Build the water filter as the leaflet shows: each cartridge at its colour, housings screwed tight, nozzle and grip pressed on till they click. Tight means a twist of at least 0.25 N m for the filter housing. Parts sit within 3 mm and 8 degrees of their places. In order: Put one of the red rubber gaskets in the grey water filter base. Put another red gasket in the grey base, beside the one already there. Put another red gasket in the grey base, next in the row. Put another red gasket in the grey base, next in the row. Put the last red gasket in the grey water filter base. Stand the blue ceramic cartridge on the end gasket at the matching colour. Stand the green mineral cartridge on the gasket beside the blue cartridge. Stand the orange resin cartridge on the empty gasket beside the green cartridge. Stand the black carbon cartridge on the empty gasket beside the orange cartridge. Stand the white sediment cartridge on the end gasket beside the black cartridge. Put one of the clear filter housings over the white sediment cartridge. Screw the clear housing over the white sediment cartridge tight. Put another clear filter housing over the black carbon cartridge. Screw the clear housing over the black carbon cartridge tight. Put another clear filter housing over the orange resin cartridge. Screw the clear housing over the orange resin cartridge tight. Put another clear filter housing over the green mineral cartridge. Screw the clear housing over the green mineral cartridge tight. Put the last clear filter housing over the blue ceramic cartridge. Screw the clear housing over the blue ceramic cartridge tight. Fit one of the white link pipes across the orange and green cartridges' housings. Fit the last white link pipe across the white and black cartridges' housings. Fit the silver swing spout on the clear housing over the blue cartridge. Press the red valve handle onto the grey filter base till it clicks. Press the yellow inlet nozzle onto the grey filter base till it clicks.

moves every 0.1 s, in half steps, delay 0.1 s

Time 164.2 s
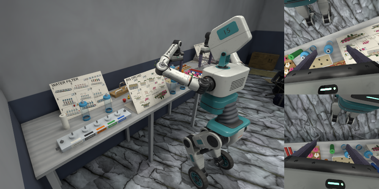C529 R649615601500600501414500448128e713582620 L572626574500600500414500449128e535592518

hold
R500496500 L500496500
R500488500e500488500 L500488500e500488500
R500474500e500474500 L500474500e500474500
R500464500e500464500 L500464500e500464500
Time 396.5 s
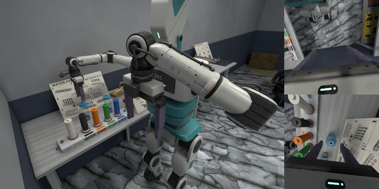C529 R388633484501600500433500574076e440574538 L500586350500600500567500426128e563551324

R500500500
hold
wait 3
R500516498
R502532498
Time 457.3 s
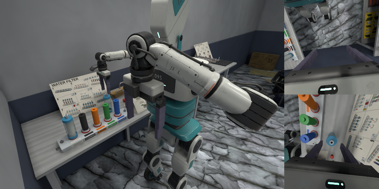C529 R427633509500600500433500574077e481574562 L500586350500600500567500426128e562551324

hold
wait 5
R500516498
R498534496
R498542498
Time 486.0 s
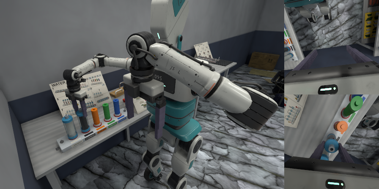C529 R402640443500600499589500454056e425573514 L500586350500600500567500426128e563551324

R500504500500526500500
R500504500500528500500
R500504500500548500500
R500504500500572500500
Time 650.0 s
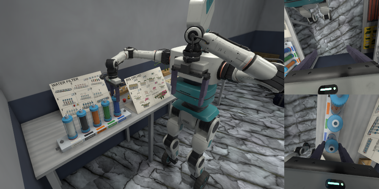C529 R449638485500600500436500577056e473571557 L548586394500600500566500425128e610551368

R498502502500524500500
R498502502500522500500
R498502502500540500500
R498502502500564500500
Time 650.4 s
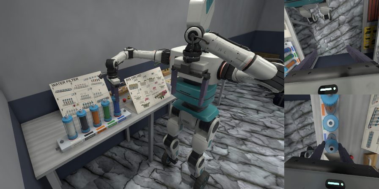C529 R449638485501600500455500589056e473571556 L548586394500600500566500425128e610551368

R498502502500580500500
R500502502500586500500
R500502502500590500500e500494498
R498502502500592500500e500492498
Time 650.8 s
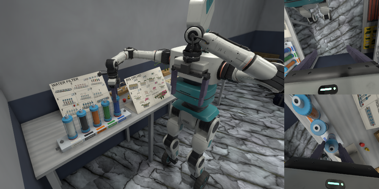C529 R449638485501600500518500598056e473571556 L548586394500600500566500425128e610550368

R498502502500590500500
R498502502500590500500
R498502502500590500500
R498502502500588500500
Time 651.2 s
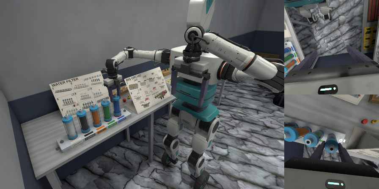C529 R449638485500600499577500564056e473571556 L548586394500600500566500425128e610551368

R498502502500584500500
R498502500500576500500
R498502500500564500500e500494498
R498502502500552500500
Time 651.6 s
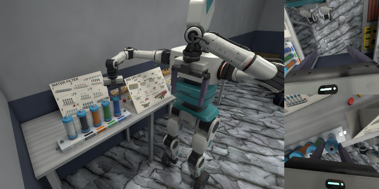C529 R449638486500600499599500512056e473571556 L548586394500600500566500425128e610550368

R498502502500530500500
R498502502500510500500
hold
hold
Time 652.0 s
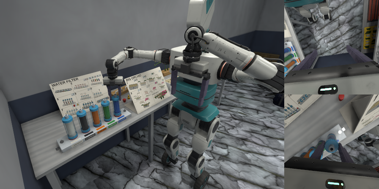C529 R450638486500600499600500498056e473571556 L548586394500600500566500425128e610550368

R498502500500500500515
hold
hold
hold
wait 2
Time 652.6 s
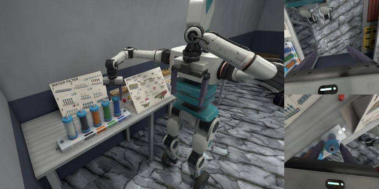C529 R449639486500600499600500498071e473571556 L548586394500600500566500425128e610551368

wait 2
R500500500500478500500
R500500500500454500500
R500500500500438500500
R500500500500428500500
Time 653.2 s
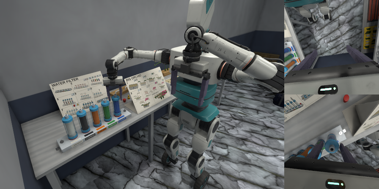C529 R449639486500600499598500521071e473571556 L548586394500600500566500425128e610550368

R500500500500418500500
R500500500500410500500
R500500500500406500500e502496502
R500500500500406500500e500494500
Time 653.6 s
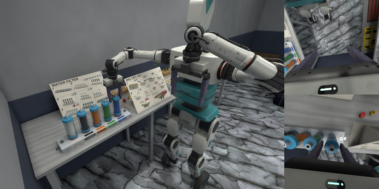C529 R449639485501600500565500576071e473571556 L548586394500600500566500425128e610551368

R500498500500406500500
R500500500500406500500
R500502502500406500500
R500500500500406500500
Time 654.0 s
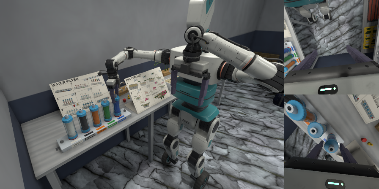C529 R449639485501600500498500600071e473572556 L548586394500600500566500425128e610551368

R500500500500406500500
R500500500500406500500
R500500500500406500500e502494502
R500500500500406500500
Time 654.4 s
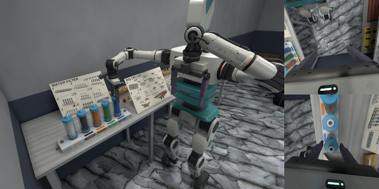C529 R449639485500600501432500573071e473571556 L548586394500600500566500425128e610551368

R500498500500408498500
R500500500500408498500
R500500500500406500500
R500500500500406500500
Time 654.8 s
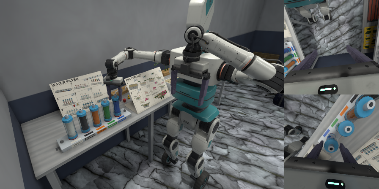C529 R449639485500600501401500510071e473572556 L548586394500600500566500425128e610551368

R500500500500406500500e500496502
R500500500500406500500e500494502
R500500500500406500500
R500502500500406500500
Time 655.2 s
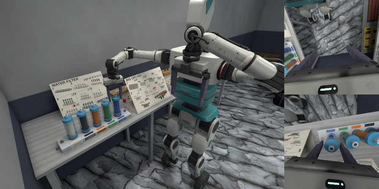C529 R450639485500600501419500441071e473572557 L548586394500600500566500425128e610551368

R500500500500406500500
R500500500500406500500
R500500500500408500500
R500500500500408500500
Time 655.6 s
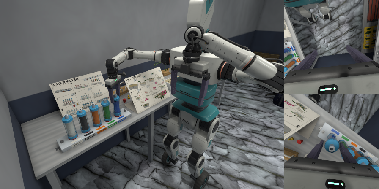C529 R450639485499600500478500402071e473572557 L548586394500600500566500425128e610551368

R500500500500406500500e500494498 Le500500502
R500500500500406500500
R500498500500408500500
R500500500502410500500
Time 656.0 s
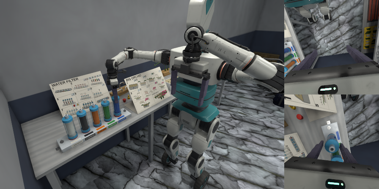C529 R450639485499600499548500412071e473572557 L548586394500600500566500425128e610551368

R500500500502416500500
R500500500500430500500
R500500500500460500500
R500500500500486500500
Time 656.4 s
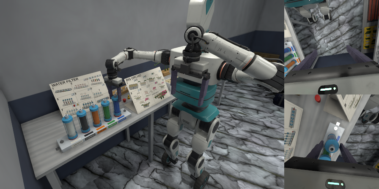C529 R450639486500600500588500452071e473573556 L548586394500600500566500425128e610551368

hold
hold
R500500500500502500497
hold
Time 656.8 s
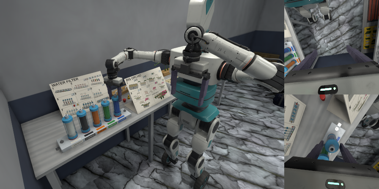C529 R450639486500600500589500455071e473573556 L548586394500600500566500425128e610551368

hold
hold
R500500500500500500497
hold
